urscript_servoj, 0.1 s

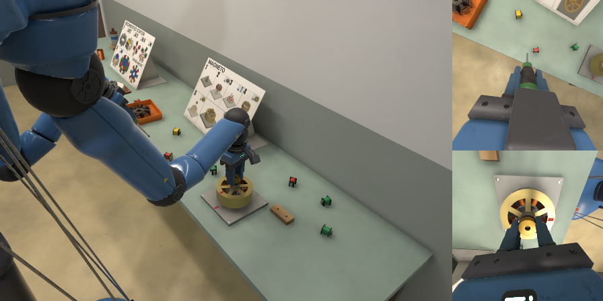R joints -7 20 79 0 -100 -82, 557 -153 105, 0 0 -100, -100 1 0, 33. L joints 6 -10 136 3 -95 -4, 447 242 242, 52 0 -85, 1 -100 0, 30. Torso joints 795. Base. Camera -109 -683 836, 62 53 -59, 65 -76 1
servoj([-0.1277, 0.3577, 1.3814, 0.0040, -1.7380, -1.4314]) # right
rq_move(164) # right
servoj([0.0981, -0.1737, 2.3755, 0.0471, -1.6568, -0.0713]) # left
rq_move(174) # left
set_torso([0.795])
set_base([0.000, 0.000, 0.0000])

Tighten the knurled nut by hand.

servoj([-0.1282, 0.3585, 1.3811, 0.0017, -1.7416, -0.9604]) # right
rq_move(254) # right
servoj([0.0971, -0.1745, 2.3768, 0.0465, -1.6561, -0.0705]) # left
rq_move(254) # left
